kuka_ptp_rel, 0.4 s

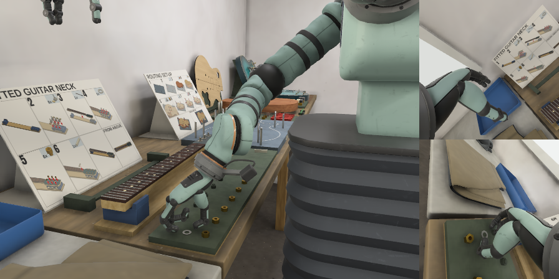R joints 55 -9 -87 69 37 -68 85, 320 220 4, 0 0 -100, 77 64 0, 15, tips 14 20 90, 14 59 91, 5 37 62. L joints 77 75 -54 110 101 -95 82, 501 255 389, 0 0 -100, -100 0 0, 70, tips 12 2 105, 18 -80 105, 3 -81 105. Torso joints 385. Base. Camera 77 774 329, 32 -92 -24, -94 -33 0

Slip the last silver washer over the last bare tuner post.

R: PTP_REL {A1 -0.30, A2 -0.38, A3 -0.32, A4 -1.17, A5 -0.54, A6 1.03, A7 -0.31}
R: GRIP(15.1)
